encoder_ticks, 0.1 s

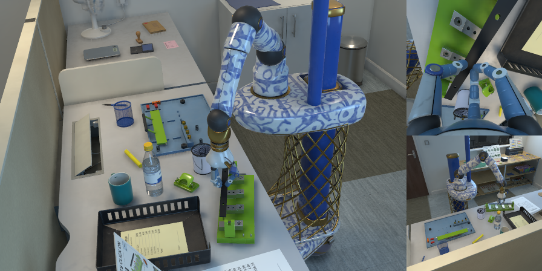R joints -54 46 -4 100 3 34 65, 367 369 110, 2 -1 -100, 96 -29 2, 6, tips 0 -23 145, 5 3 145, -5 3 144. Torso joints 593. Base. Camera 635 1588 1106, -15 -83 -54, -97 22 -6
1430,2574,1998,3187,2085,2430,2793,6,0,-23,145,5,3,145,-5,3,144,593,0,0,2048

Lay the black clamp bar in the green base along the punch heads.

1436,2598,2004,3185,2089,2401,2788,31,0,5,129,-29,-17,110,27,-16,112,593,0,0,2048
